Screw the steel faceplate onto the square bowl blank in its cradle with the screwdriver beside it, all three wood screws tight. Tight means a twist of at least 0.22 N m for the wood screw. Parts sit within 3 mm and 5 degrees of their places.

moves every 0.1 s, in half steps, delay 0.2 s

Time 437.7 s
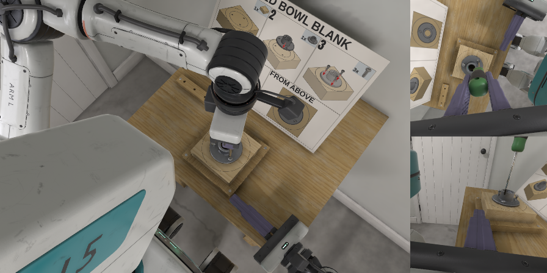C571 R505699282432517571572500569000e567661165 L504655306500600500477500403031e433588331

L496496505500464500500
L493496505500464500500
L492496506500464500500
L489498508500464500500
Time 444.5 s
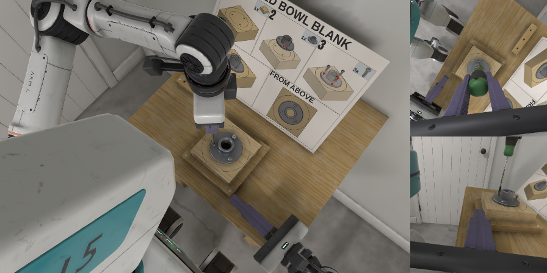C571 R505699282432517571572500569000e567661165 L494658315500600500497500600031e430612348

L498496501500412500500e483464487
L501500502502400499500
L500500500500400500500e489476488
L498500501500398500500
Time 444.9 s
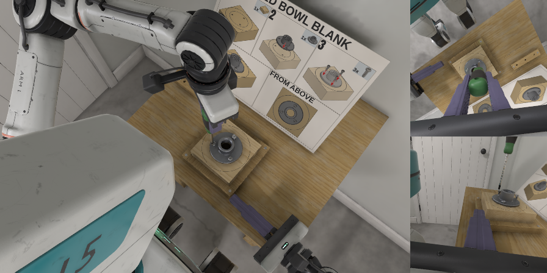C571 R505699282432517571572500569000e567661165 L494656315500600500442500582031e427605346

L498498501500398500500e488474487
L500500500500398500500
L502500499500398500500e491472484
L500500500500400500500
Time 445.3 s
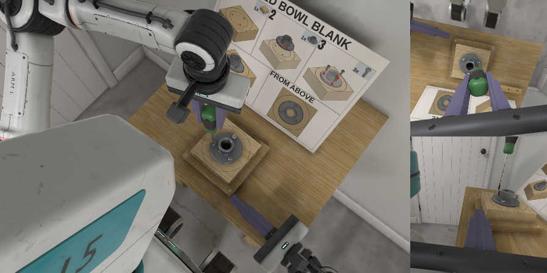C571 R505699282432517571572500569000e567661165 L494656315500600500401500517031e425600343

L498500501500400500500
L498500501500398500500
L500500500500398500500
L500498497500398500500e495472479
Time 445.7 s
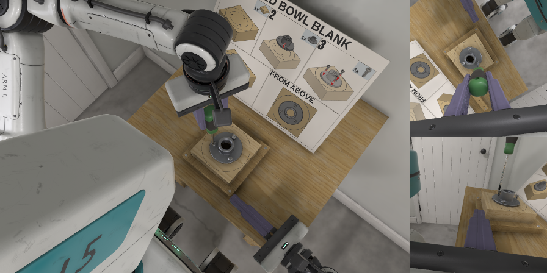C571 R505699282432517571572500569000e567661165 L494657315500600500418500443031e423595340

L499498498500398500500
L499498498500398500500e493470473
L499500498500398500500
L500500500500398500500e495472472
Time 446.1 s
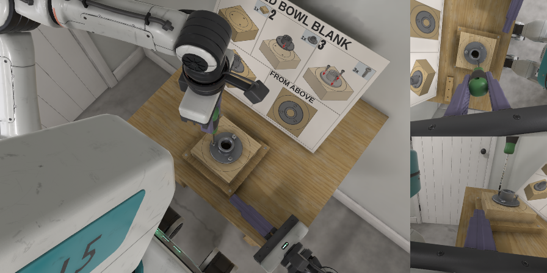C571 R505699282432517571572500569000e567661165 L493656315500600500482500402031e421589335

L500500500500400500500
L500498500500400500500
L500500500500398500500e499490491
L502500499500398500500e501502502
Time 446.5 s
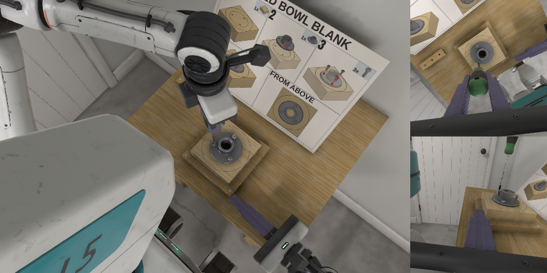C571 R505699282432517571572500569000e567661165 L493656315500600500557501418031e420583329

L502500499500398500500e500502503
L500500500499398498500e498500501
L500502500499406498500e498498497
L500502500500442500500
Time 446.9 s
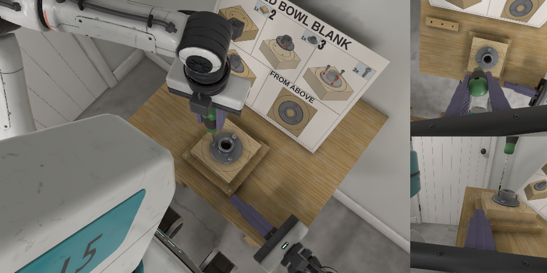C571 R505699282432517571572500569000e567661165 L493656315500600500598500482031e420583329

hold
L500498500500498500500
hold
hold
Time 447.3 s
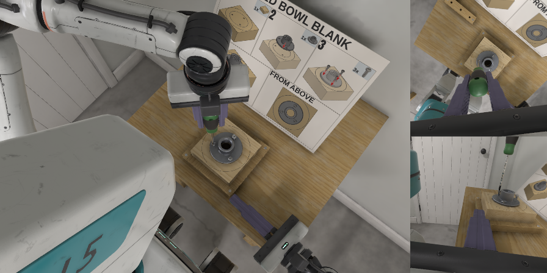C571 R505699282432517571572500569000e567661165 L493657314500600500600500508031e420582328

L500500500
L501502502
L501506502
L500508500
L499508498
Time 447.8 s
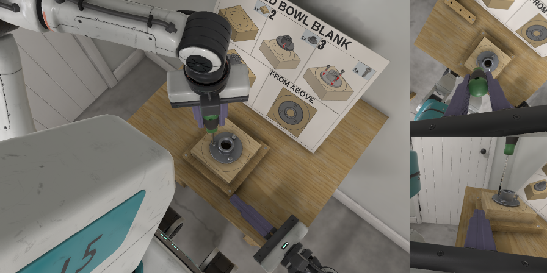C571 R505699282432517571572500569000e567661165 L494657315500600500600500507031e420583328

L499508498500508500500
L499508498498544501500
L500508500498584501500
L498508501498604501500e506534535
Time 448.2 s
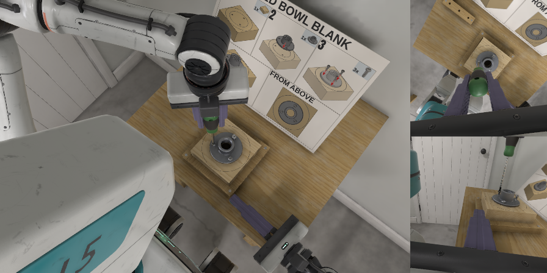C571 R505699282432517571572500569000e567661165 L494658315500600501600500494031e420584330

L497508500498608501500e505532531
L497508500498610501500e507534530
L497510500498610501500e508534529
L500510500498610501500e509534526
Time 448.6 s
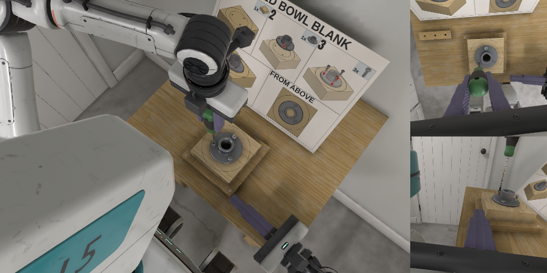C571 R505699282432517571572500569000e567661165 L493658315500600501567501426031e421590336

L500510500498610501500e510534525
L500510500498610501500e510534525
L500508500498610501500e511532522
L499508498498610501500e511532519
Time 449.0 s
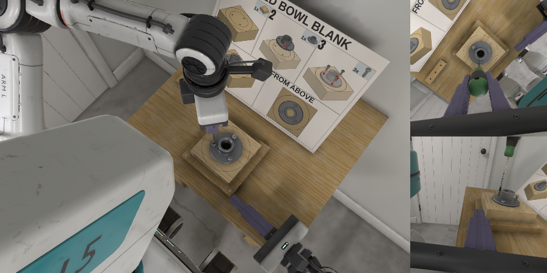C571 R505699282432517571572500569000e567661165 L494658315500600501494501400031e423597341

L499508498498610501500e510532517
L500508497498610501500e512532516
L500508497497610502500e513532515
L499508498497610502500e515532514
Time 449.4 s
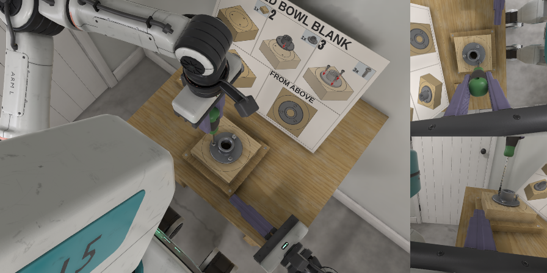C571 R505699282432517571572500569000e567661165 L494658315501600501424501435031e425602344

L499508498498610501500e510532515
L499508498498610501500e511530512
L500508500497610502500e511530512
L500508500498612504500e503512505
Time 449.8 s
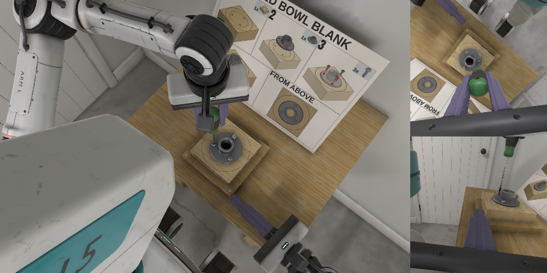C571 R505699282432517571572500569000e567661165 L494658315501600501400501508031e428608347

L497508500498612501500e501506502
L496508498498610501500e500504503
L498510497500610503500e501504502
L498510497500610503500e508514504
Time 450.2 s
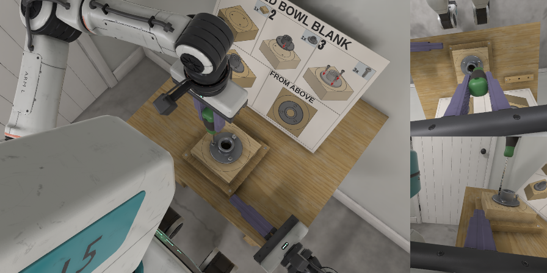C571 R505699282432517571572500569000e567661165 L494658315501600500437501578031e428610347

L496510498500602503500e510522507
L497510500500566503500
hold
L497510500500508503500
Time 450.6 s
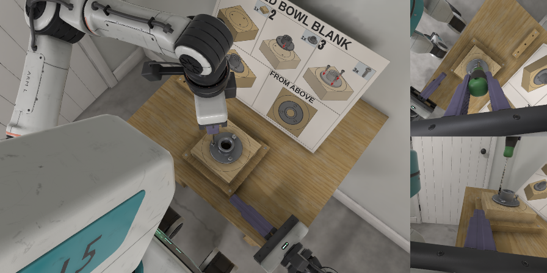C571 R505699282432517571572500569000e567661165 L494658315501600500497500600031e429612348

hold
L497508500
L497502500
L497496500
L499492498500494503500
L499490498500476503500
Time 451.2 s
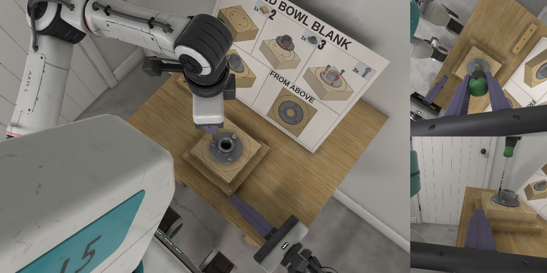C571 R505699282432517571572500569000e567661165 L494658315501600500499500600031e429612348

L497492500500442503500
L498498501500412500500e489476491
L501498502502402499500
L501498502500400500500e487474489
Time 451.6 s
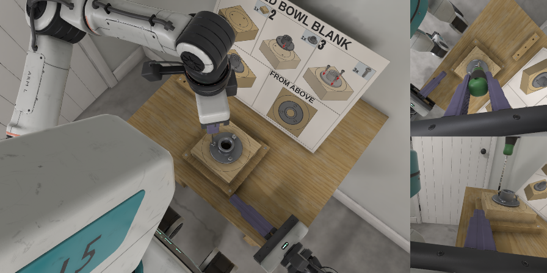C571 R505699282432517571572500569000e567661165 L494657315499600500468500595031e429609347

L501500502500398500500
L498500501500398500500
L497498500500398500500e487474489
L499498498500398500500
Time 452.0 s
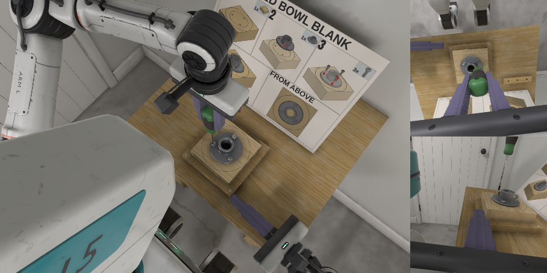C571 R505699282432517571572500569000e567661165 L494657315500600500416500554031e427605345

L500498500500398500500e490472485
L500500500500398500500
L500500500500398500500e490472483
L500500500500400500500
